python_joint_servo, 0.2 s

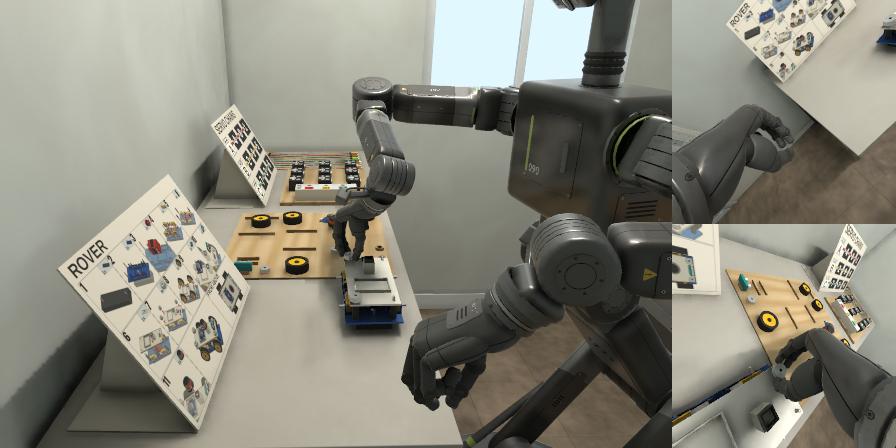R joints 94 26 -109 112 68 -105 152, 416 -149 87, 0 0 -100, 42 -91 0, 20, tips 14 29 124, 24 63 126, 6 64 125, -10 43 56, -22 41 51. L joints 113 85 -117 111 90 -48 0, 429 382 151, 0 0 -100, -91 42 0, 5, tips 15 -37 124, 24 -56 125, 6 -57 125, -10 -40 66, -22 -39 60. Torso joints 334. Base. Camera 641 809 551, -18 -91 -38, -98 20 0
right.servo_j([1.645, 0.448, -1.911, 1.952, 1.195, -1.831, 2.654])
right.gripper.move(0.020)
right.move_thumb(0.014, 0.029, 0.124)
right.move_index(0.024, 0.063, 0.126)
right.move_middle(0.006, 0.064, 0.125)
right.move_ring(-0.010, 0.043, 0.056)
right.move_little(-0.022, 0.041, 0.051)
left.servo_j([1.980, 1.492, -2.044, 1.935, 1.572, -0.840, 0.001])
left.gripper.move(0.005)
left.move_thumb(0.015, -0.037, 0.124)
left.move_index(0.024, -0.056, 0.125)
left.move_middle(0.006, -0.057, 0.125)
left.move_ring(-0.010, -0.040, 0.066)
left.move_little(-0.022, -0.039, 0.060)
torso.move(0.334)
base.move(0.000, 0.000, 0.000)

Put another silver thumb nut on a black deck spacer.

right.servo_j([1.677, 0.499, -1.943, 2.046, 1.088, -1.754, 2.489])
right.gripper.move(0.029)
right.move_thumb(0.014, 0.023, 0.124)
right.move_index(0.023, 0.069, 0.125)
right.move_middle(0.006, 0.069, 0.124)
right.move_ring(-0.010, 0.042, 0.057)
right.move_little(-0.021, 0.041, 0.052)
left.servo_j([1.981, 1.492, -2.044, 1.937, 1.570, -0.841, 0.003])
left.move_thumb(0.015, -0.036, 0.124)
left.move_little(-0.021, -0.039, 0.060)
